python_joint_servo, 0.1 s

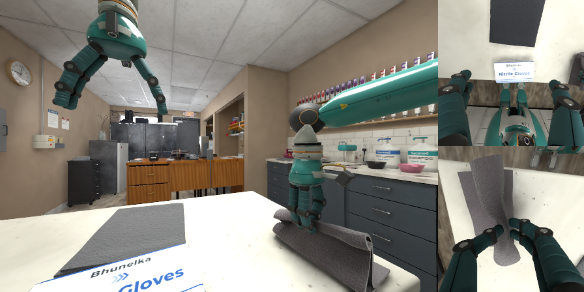R joints 87 82 -84 108 -84 75 125, 437 -328 932, 0 -1 -100, -15 99 -1, 7, tips 0 -20 144, 12 4 147, -12 4 148. L joints 118 39 -72 67 -72 106 -33, 504 53 1184, 0 0 -100, 0 -100 0, 126, tips 0 75 145, 12 -74 147, -12 -74 147. Torso joints 478. Head -20 0. Camera 193 -30 1106, 94 -33 0, -33 -94 0
right.servo_j([1.522, 1.430, -1.463, 1.881, -1.471, 1.317, 2.183])
right.gripper.move(0.007)
right.move_thumb(0.000, -0.020, 0.144)
right.move_index(0.012, 0.004, 0.147)
right.move_middle(-0.012, 0.004, 0.148)
left.servo_j([2.062, 0.675, -1.251, 1.167, -1.254, 1.849, -0.573])
left.gripper.move(0.126)
left.move_thumb(0.000, 0.075, 0.145)
left.move_index(0.012, -0.074, 0.147)
left.move_middle(-0.012, -0.074, 0.147)
torso.move(0.478)
head.move(-0.341, -0.004)

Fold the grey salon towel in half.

right.servo_j([1.488, 1.437, -1.471, 1.859, -1.487, 1.287, 2.144])
right.gripper.move(0.000)
right.move_thumb(0.000, 0.010, 0.129)
right.move_index(0.012, -0.020, 0.132)
right.move_middle(-0.012, -0.023, 0.132)
